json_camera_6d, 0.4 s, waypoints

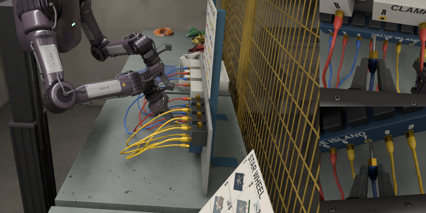R 51 58 1472, 54 74 40, -14 55 -82, 14. L 39 -92 1547, 53 78 35, -2 42 -91, 14. Base. Camera 771, 2 -91 -42
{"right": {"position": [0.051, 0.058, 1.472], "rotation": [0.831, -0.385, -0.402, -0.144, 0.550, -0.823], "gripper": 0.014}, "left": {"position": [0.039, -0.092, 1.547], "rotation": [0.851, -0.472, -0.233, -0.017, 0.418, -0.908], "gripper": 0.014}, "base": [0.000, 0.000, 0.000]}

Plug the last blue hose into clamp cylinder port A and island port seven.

{"right": {"position": [0.055, 0.092, 1.495], "rotation": [0.840, -0.409, -0.355, -0.074, 0.563, -0.823], "gripper": 0.000}, "left": {"position": [0.064, -0.074, 1.547], "rotation": [0.847, -0.457, -0.274, -0.072, 0.412, -0.908], "gripper": 0.000}, "base": [0.000, 0.000, 0.000]}
